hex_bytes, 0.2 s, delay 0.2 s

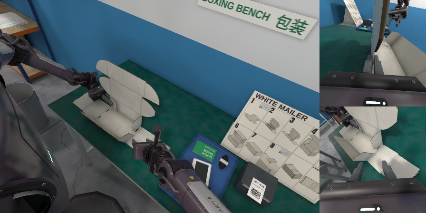R -20 622 366, -34 64 69, 94 23 25, 50. L -189 681 629, 78 19 -59, -59 -6 -80, 5. Base. Camera 732, 7 74 67, 100 -9 0

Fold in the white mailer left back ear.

8176C189C564856A8F8C37F17C58017F27FF802F50800800800
